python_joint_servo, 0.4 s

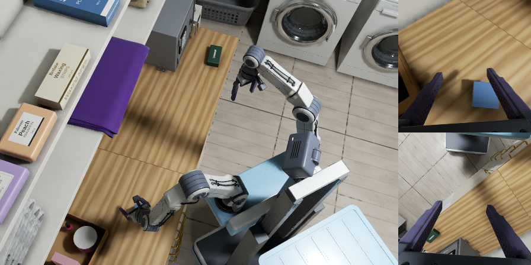R joints -33 10 58 0 112 33, 571 3 1358, 0 0 -100, 0 100 0, 80. L joints 86 31 122 73 45 40, 472 572 984, 68 10 -72, 14 -99 0, 80. Torso joints 739. Camera -146 737 2822, 38 -29 -88, -48 -87 8
right.servo_j([-0.573, 0.167, 1.014, 0.000, 1.961, 0.573])
right.gripper.move(0.080)
left.servo_j([1.499, 0.540, 2.127, 1.280, 0.780, 0.690])
left.gripper.move(0.080)
torso.move(0.739)

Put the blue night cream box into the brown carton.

right.servo_j([-0.573, 0.167, 1.014, 0.000, 1.960, 0.573])
left.servo_j([1.573, 0.603, 2.227, 1.261, 0.810, 0.437])
